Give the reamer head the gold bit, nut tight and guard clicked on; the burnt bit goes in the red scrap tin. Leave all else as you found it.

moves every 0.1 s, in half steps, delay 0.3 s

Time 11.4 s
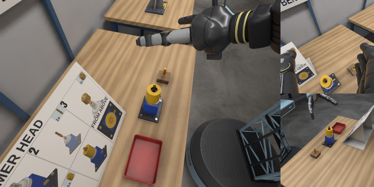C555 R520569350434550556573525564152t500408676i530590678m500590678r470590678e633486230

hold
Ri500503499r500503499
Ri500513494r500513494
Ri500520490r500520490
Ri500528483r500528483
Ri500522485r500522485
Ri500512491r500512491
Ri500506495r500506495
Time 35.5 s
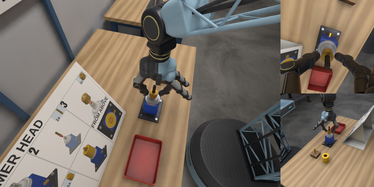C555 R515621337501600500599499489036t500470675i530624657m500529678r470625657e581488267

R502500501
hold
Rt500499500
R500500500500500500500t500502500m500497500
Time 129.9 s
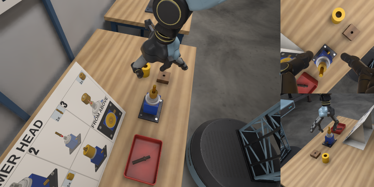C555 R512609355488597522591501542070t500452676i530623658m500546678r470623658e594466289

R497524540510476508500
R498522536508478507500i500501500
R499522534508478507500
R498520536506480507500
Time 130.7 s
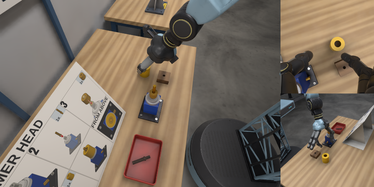C555 R510622376466589530565499576072t500451676i530625657m500546678r470625657e588465314

R498516527503484508500
R497518529503484508500e503508577
R497518533503482508500e503510577
R498522536503478508500e503516583
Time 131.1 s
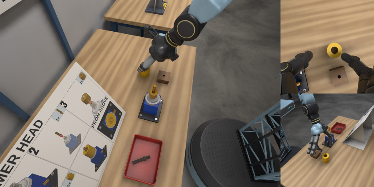C555 R510625382458586528555500584072t500451676i530625657m500546678r470625657e588465331

R500520532501480507500e505516573
R499512519500490506500e503510545
hold
hold
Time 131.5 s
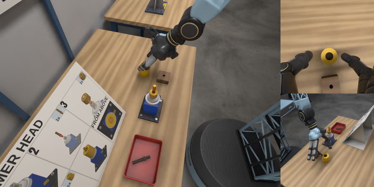C555 R509629389450583524543499590072t500451676i530625657m500546678r470625657e588467346

R502500501500500500500
R504506502
R505522498
R505538498
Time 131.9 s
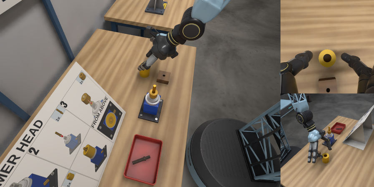C555 R509630390448582523540500592072t500451676i530625657m500546678r470625657e589469351

R504550500
R502546501
R502538501
R500524500
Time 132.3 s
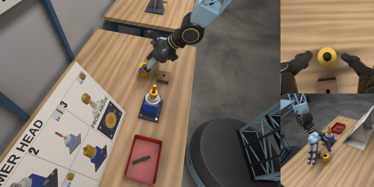C555 R509636390448582523540500592072t500451676i530625657m500546678r470625657e586471352

hold
R500502500
hold
hold
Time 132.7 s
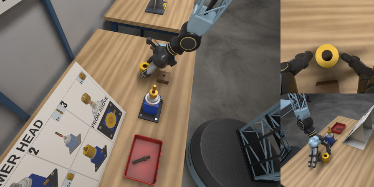C555 R510643390448582523540500592072t500451676i530625657m500546678r470625657e580477355

Rt500503500m500497500
Rt500507500m500494500
Rt500510500m500490500
Rt500512500m500489500
Rt500512500m500488500
Rt500502500m500496500
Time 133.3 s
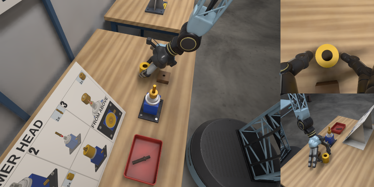C555 R510643390448582523540500592067t500453676i530625657m500544678r470625657e580477355

Rt500510498i500497502m500483496r500497502
Rt500521493i500494505m500466487r500494505
Rt500530489i500491507m500456480r500493506
Ri500493506m500458481r500492506
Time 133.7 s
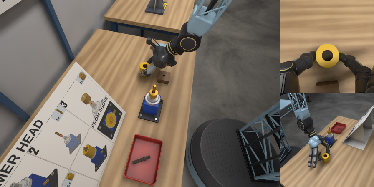C555 R510643390448582523540500592049t500463676i530625657m500535678r470625657e580477355

Rt500531489i500495504m500456480r500492506
Ri500497502r500492506
R500490500r500492505
R500468500i500498501r500492505
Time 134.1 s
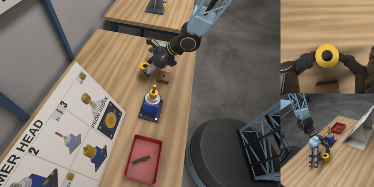C555 R510643390448582523540500592045t500464675i530613666m500532677r470619662e580477355

R500438500r500492505
R501410498i500502499r500492505
R501394498r500493504
R500388496
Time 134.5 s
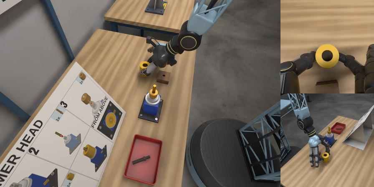C555 R509640390448582523540500592045t500464675i530606671m500533677r470607670e582475354

R502388486
R502392468500498500500
R506404448500492500500r500498501
R508420428501486498500
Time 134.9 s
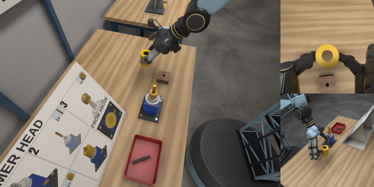C555 R510622390447582523540500591045t500464675i530606672m500533677r470600674e597462349

R510440411501482498500
R510456396498480499500
R511466394498480499500
R511470394500480500500
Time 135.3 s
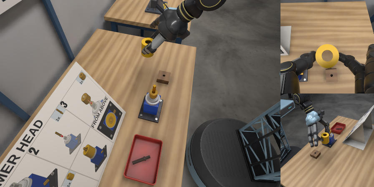C555 R511599380446582521536500593045t500464675i530607671m500533677r470598675e614451339

R511472388500480500500
R513474389498482499500
R510494407498484499500
R507540436498488499500
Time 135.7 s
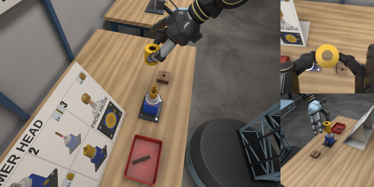C555 R513591358444582513522500598045t500464675i530607671m500533677r470597676e625446331

R503576467
R500578489e429524495
R502568496e434524493
R501560498e439524497
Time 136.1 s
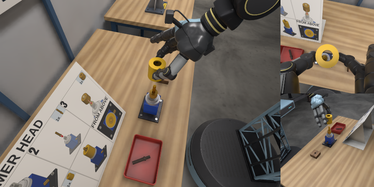C555 R516591339443582507511500599045t500464675i530607671m500533677r470597676e628445326

R499558502e442524500
R502552501e448524500
R503540499e461520499
Re481510499
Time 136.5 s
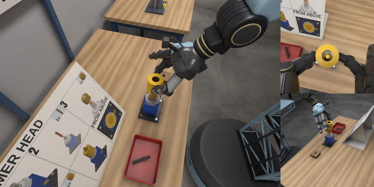C555 R516606337443582506511500599045t500464675i530607671m500533677r470597676e614450325

R500504500
hold
hold
R501510503
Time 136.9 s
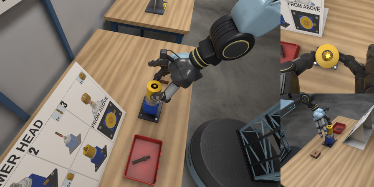C555 R516615337444582506511500599045t500464675i530607671m500533677r470597676e606454325

R503520503
R501524503
R500520500
R500516500
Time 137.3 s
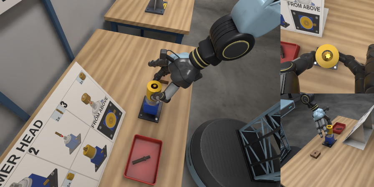C555 R516615337443582506511500599045t500464675i530607671m500533677r470597676e605454325

R502516501
R500516500
R500518500
R500518500
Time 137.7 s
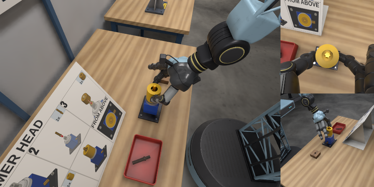C555 R516620337443582506511500599045t500464675i530607671m500533677r470597676e601457325

R502514501501500498500
R502502501
R502494501
R502492501
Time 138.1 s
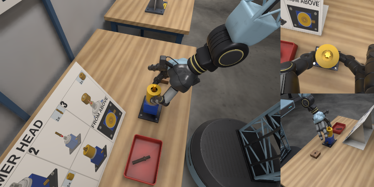C555 R516621337443582506511500599045t500465675i530607671m500533677r470597676e599457325

hold
hold
R500500500
hold
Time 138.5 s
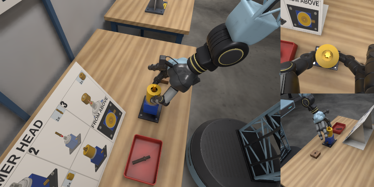C555 R516620337444582506511500599045t500464675i530607671m500533677r470597676e600457325

R502498501
hold
Rt500519495i500501499m500471491
R502496501t500503499i500501500m500495499
R502494501t500499500m500500501
R500494500i500501499m500501500
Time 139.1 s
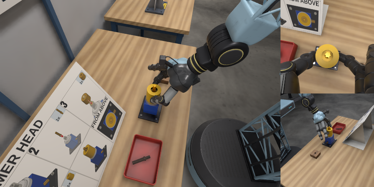C555 R516620337443582506511500599045t500464675i530607671m500533677r470597676e600457325

hold
Rt500500499m500500499
Rt500497500m500503499
Rt500491500i500508494m500509499r500512493
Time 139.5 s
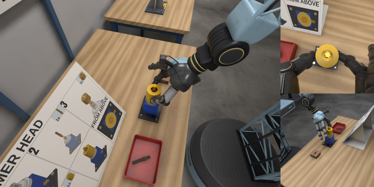C555 R516620337443582506511500599050t500462675i530606671m500535678r470597676e601457325

R502494501t500487501i500513491m500512500r500517490
R502480501t500487501i500514490m500512501r500516490
R500460500t500488501i500510492m500511501r500514490
R501436498t500489500i500506495m500511500r500512491
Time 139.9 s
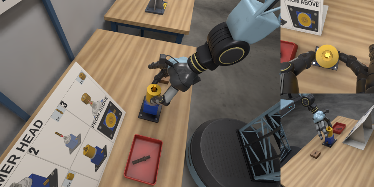C555 R516619337443582506511500599060t500457675i530610669m500540677r470603673e601457325

R505422498t500489500i500504496m500511500
R516414498r500505496
R529418497r500502498
R541426495
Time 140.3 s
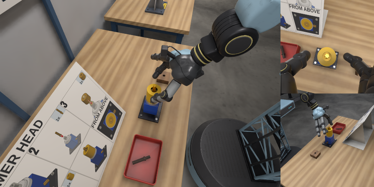C555 R516612337443582506511500599084t500445676i530622660m500553678r470619662e609452325

R545440497i500501499
R536458497
R522474498
R510488497
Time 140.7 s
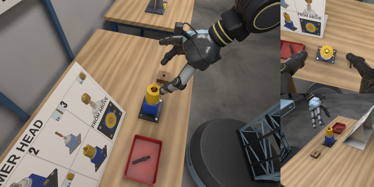C555 R523593337443582506511500599099t500438676i530624657m500560678r470624658e629445324

hold
hold
hold
hold
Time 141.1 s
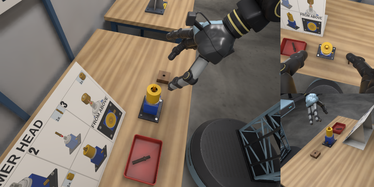C555 R527588336443582506511500599099t500437676i530625657m500560678r470624657e640442324

hold
hold
hold
hold
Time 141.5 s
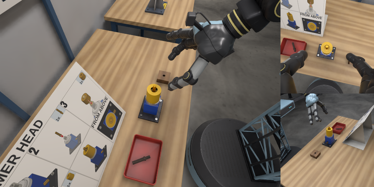C555 R527588336443582506511500599099t500437676i530625657m500560678r470624657e640442324

hold
hold
hold
hold
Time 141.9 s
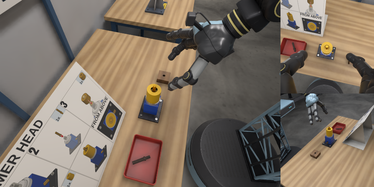C555 R527588336443582506511500599099t500437676i530625657m500560678r470624657e640442324

done
